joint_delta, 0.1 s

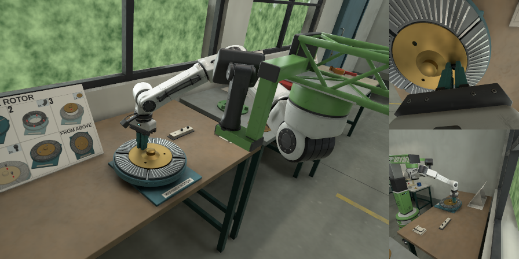R joints 26 107 -120 97 105 -60 138, 893 75 82, 0 0 -100, 97 23 0, 11. Torso joints 414. Base. Camera 169 664 700, 54 -68 -49, -73 -67 13

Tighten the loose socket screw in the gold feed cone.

R500500501499501499501515 B500500500
